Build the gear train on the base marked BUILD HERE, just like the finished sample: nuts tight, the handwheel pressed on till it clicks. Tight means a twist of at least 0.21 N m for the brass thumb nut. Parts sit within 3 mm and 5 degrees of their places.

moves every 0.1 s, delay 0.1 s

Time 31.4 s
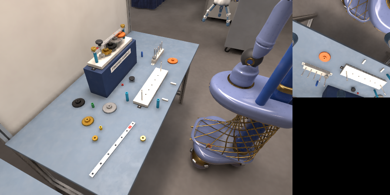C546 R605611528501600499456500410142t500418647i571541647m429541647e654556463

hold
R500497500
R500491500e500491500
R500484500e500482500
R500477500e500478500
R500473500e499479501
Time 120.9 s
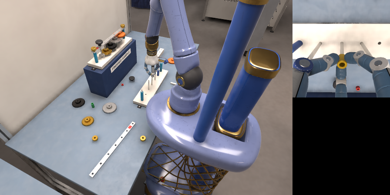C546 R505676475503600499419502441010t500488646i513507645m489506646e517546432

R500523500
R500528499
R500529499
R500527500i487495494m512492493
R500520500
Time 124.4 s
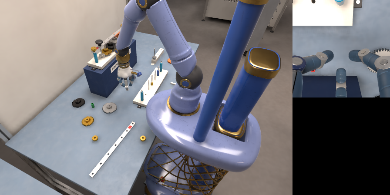C546 R465678447503600500419502441030t500477646i520511646m480511647e499548417

R454512472
R453512476e472518486
R451512479e472521487
R450512483e473524490
R450512488e474526493
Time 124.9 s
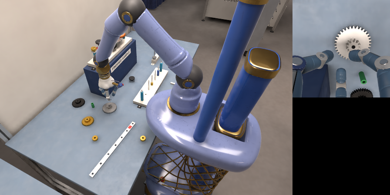C546 R439685433502600500419501441030t500477646i520511646m480511647e484557410

R451512493500500502500e475527496
R454511496e478528498
R464508499e484523499
R477505501e490515500
R489502501
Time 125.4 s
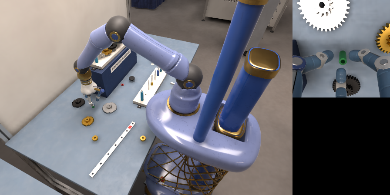C546 R416691429501600500419501441030t500477646i520511646m480511647e471572407

R497500501
hold
hold
hold
hold
R499508501
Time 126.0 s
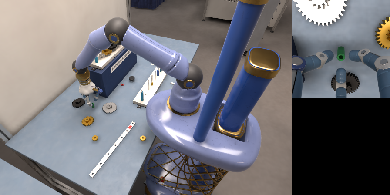C546 R414691429500600500419500441030t500477646i520511646m480511647e470574407

R499515502
R500517501
R500513501
R500507500
R500502500
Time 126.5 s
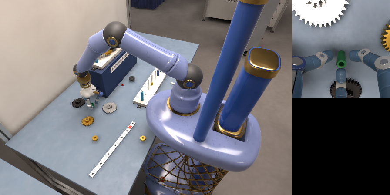C546 R414697430501600500419500441030t500477646i520511646m480511647e468578408

hold
hold
Rt500504500i496498500m505498500
hold
Rt500504500i496498500m505497500
Rt500504500i496498500m505497500
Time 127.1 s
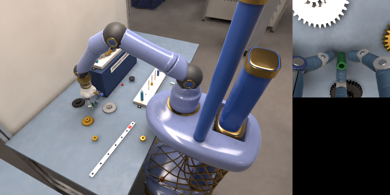C546 R414698430500600500419500441024t500480646i518510646m483510647e468578408

Rt500504500i496498500m505497500
Rt500504500i496498500m505497499
Rt500504500i496498500m505497499
Rt500501500i499500500m502499499
Rt500504497i493496496m507496496
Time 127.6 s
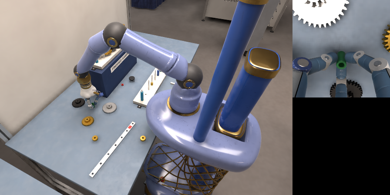C546 R414698430500600500419500441013t500485647i513508647m489507647e468578408

Rt500509495i488493492m512493492
Rt500511494i485491491m515491491
hold
hold
Rm514493492
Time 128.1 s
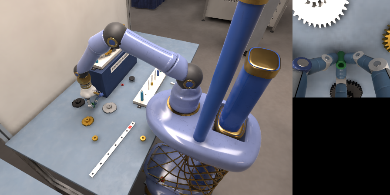C546 R414698430500600500419500441010t500486646i512507646m490506646e468578408

hold
hold
R501491500
R504482500
R517477500
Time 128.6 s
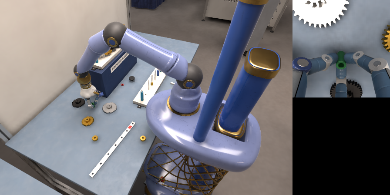C546 R414695430500600500419500441010t500486646i512507646m490506646e469576408

R532476501
R545479502
R553483505
R554486512
R552486518499500499500
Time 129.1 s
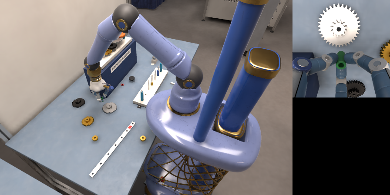C546 R432686431499600500419499441010t500486646i512507646m490506646e480561409

R549486524
R547486529
R544486532e526485511
R543486534
R542486535
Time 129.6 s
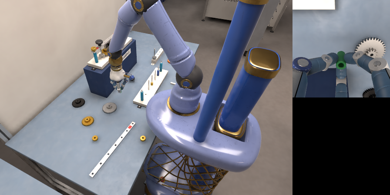C546 R458678445499600499419499441010t500486646i512507646m490506646e497549416

R543486535
R543486534
R544486534i487491492m513492492
R543487534
R543487534
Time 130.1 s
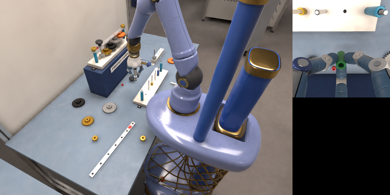C546 R482670464499600499419499441010t500486646i512507646m490506646e511544423

R543487535
R542489535
R539493532
R534497528
R524504519
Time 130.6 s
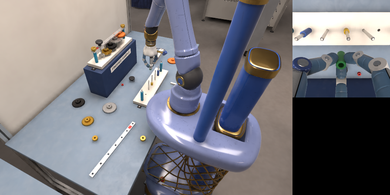C546 R504664483500600499419499441010t500486646i512506646m490506646e521543429

R513509511
R504508504
hold
hold
hold
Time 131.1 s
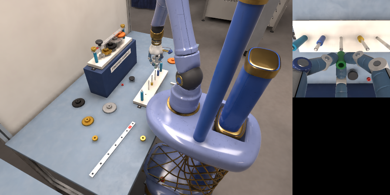C546 R511667488500600499419499441010t500486646i512506646m490506646e522545434

R500507500500500498500
R499515500500500497500e487508508
R499516500
R500511500500500499500t500511495i486492492m512492493
R501505500
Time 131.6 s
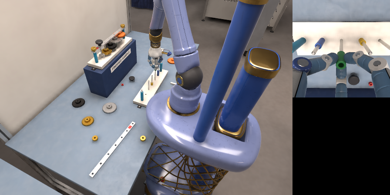C546 R511672488503600499419502441010t500486646i512506646m490506646e519547436

hold
hold
R500500499
R500501500
R500507500
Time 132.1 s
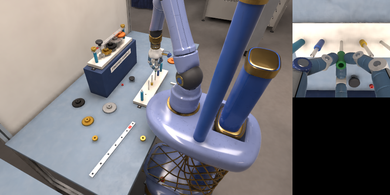C546 R511673488503600499419502441010t500486646i512507646m490506646e518548437

R500515500
R499523500
R499528500
R500529500
R501527500
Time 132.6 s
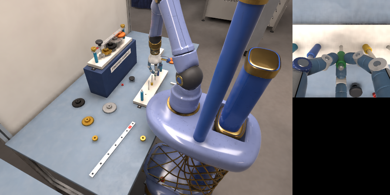C546 R511684488503600499419502441010t500486646i512507646m490506646e516553443

R501520499
R500512499
R500505500500500500500
hold
hold
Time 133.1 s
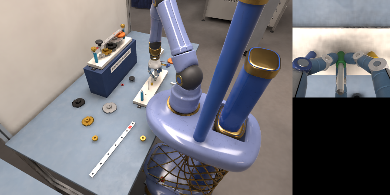C546 R511692488503600499419502441010t500486646i512507646m490506646e514558449

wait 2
Rt500506497i493495496m506496496
R500499500t500501500i499500500m501500500
Rt500499500i501500500m499500500
Rt500498500i501501500m499501500
Rt500498499i502501499m498501499
Rt500497500m498501500
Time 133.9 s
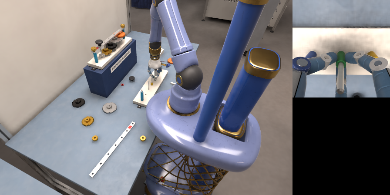C546 R511692488503600499419502441015t500483646i514508646m488507647e514558449

Rt500494500i506503500m492504500
R500498500t500497501i503502501m495503501
R500491500t500493500i507504501m492505500
R500481500t500489500i510506500m490506500
R500468500t500485500i514508500m486508500
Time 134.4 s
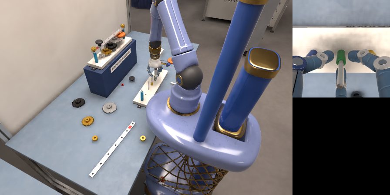C546 R511689488503600499419502441030t500476646i520511646m480511647e515557448

R500460500500500501500t500483500i515509500m484509500
R500464500500500502500t500483500i516509500m484510500
R501474500500500502500t500482500i516509500m484510500
R501486500500500502500t500482500i517510500m484510500
Rt500482500i517510500m484509500
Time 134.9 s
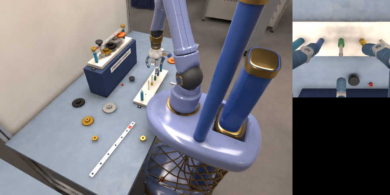C546 R511673488501600499419500441083t500449647i542524647m458525647e520548437

Rt500482500i516510500m484509500
Rt500487500i513508500m486508500
Rt500491500
Rt500495500
Rt500497500i502501500
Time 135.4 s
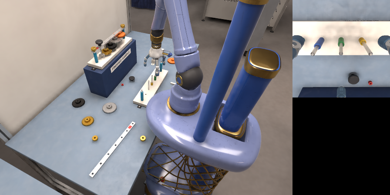C546 R511672488500600499419499441129t500427647i562536647m437536647e521547437

Rt500496500i504502500m496502500
Rt500494500i506503500m494503500
Rt500494500i506503500m493504500
Ri504502500
hold
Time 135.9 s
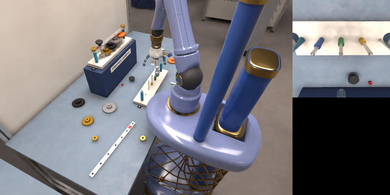C546 R511672488500600499419499441142t500419647i570540647m429541647e521547437

hold
hold
R497492499500502500500t500503500i498499500m502499500
R492486497500504500500t500505500i496498500m505497500
R482488493500508500500
R471494490500512500500t500504500i497498500e483499488
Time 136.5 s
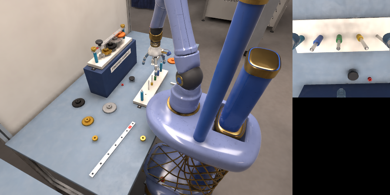C546 R508668487500600500417500445140t500422647i568539647m432539647e521546434

R462505486500517499500t500503500i497498500m503498500e475504492
R457514484500522500500t500503500i497498500e472508496
R456519484500525500500t500500501
R457520484500526500500t500505501i493496502m507496502
R457521484500527501500t500499500i500500499m499500500
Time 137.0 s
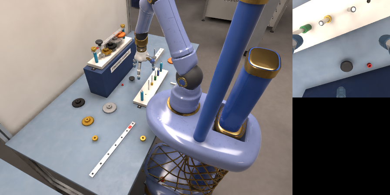C546 R487674479501600499402501480131t500426647i563536647m436537647e508548430

R457521484500527501500t500504500i494497501m505497501
R458522484500525501500t500499499i503502499m498502498
R458522485500523501500t500503500i497498501m502499500
R462524486500520501500t500498499i503502499m497502498
R467525488500516501500m498501499
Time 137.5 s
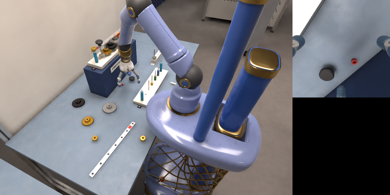C546 R464686470500600499404500527125t500429647i560535648m439535648e490558427

R478521493500510501500i503502499
R488516496500506501500
R496508498
hold
hold
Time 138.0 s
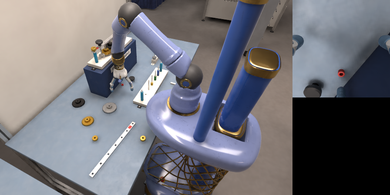C546 R456695466500600499408500540129t500427647i563536647m437536647e481567425

hold
hold
R500506500
R500512500
R500514499
R500513498
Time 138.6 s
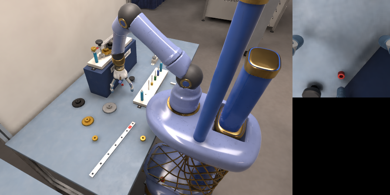C546 R456697467499600499408500540129t500427647i563536647m437536647e480569427

R501508493
R502503487
R502500485
R502500485
R501500485
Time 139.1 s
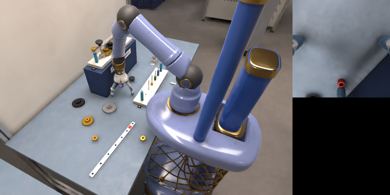C546 R456701462499600499408500540129t500427647i563536647m437536647e479569426

R501500485
R502499486
R502499488
R501500492500500499500
hold
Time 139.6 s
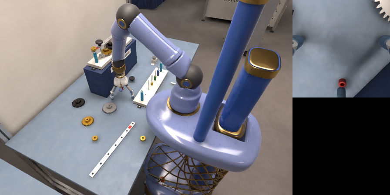C546 R457701454499600499408499540129t500427647i563536647m437536647e479567423

hold
hold
R500494500t500505500i498499500m502499500
R500488500t500510500i493496500m507496500
R500480500t500513500i490494500m510494500e506488489
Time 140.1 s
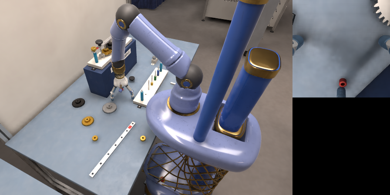C546 R457700454500600499408500540128t500428647i562536647m438536647e479567421

R500474501i490494500m510494500e509485486
R499467504t500505500i490494500m510494500e513482486
R499462506500500500500t500503500i490494500m511494500e515480486
R499460509t500504500i490494500m511494500
R499461511t500507500i490494499m510494499
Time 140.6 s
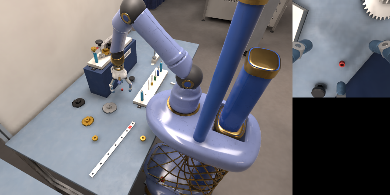C546 R457685455499600499408500540097t500441647i548528647m452527647e486558415

R499462513t500508500i490494495m510494494
R498464515t500509500i490494491m510494491
R498471515t500508500i489494487m511494488
R499480515t500511494i490494490m510494491
R499493513t500512490i490494495m510495495
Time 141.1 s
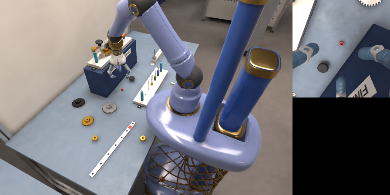C546 R456665462499600499408500540063t500453647i531518638m469518638e493550412

R499505512t500512488i492495499m508495499
R499518508t500511491i495497499m505497499
R500527505t500508496i497498500m503498500
R500535503t500506499
R500539502t500505500
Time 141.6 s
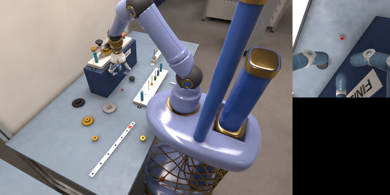C546 R456670467500600499408500540034t500471633i520512633m480512633e490554417

R500541501t500505500
R500540500t500498500i497498498m503498498
R500535500t500502500i500500499m500500499e486520510
R501529500t500502499i500501500m499500500
R501522499i501501501
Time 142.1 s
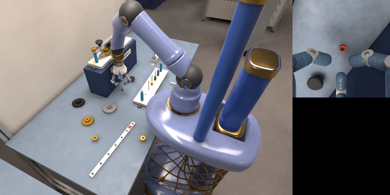C546 R456691468500600499408500540029t500475633i518510632m482510632e481566424

R500514500
R500506500
hold
hold
R500500500
